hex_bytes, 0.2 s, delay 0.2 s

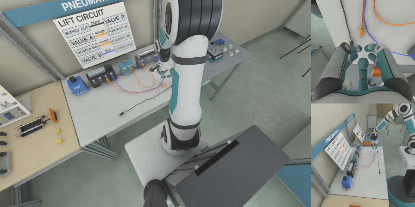R 71 666 606, 12 99 7, 36 -11 93, 26, tips 0 -19 147, 18 -6 147, 13 18 146, 13 -17 93, -22 -7 146. Base. Camera 773, 0 87 49, 100 0 0

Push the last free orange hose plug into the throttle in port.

8207B886F8077F883AD6E800800800800800800800800800800800800800800800800800800
